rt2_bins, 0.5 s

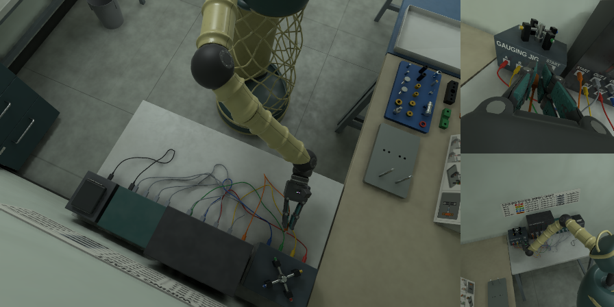R 972 -330 132, 77 -53 -35, -57 -82 0, 13. Base. Camera 983 -580 1175, -30 13 -95, 34 94 2

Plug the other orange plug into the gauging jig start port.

0 135 99 114 127 128 95 239 128 128 128
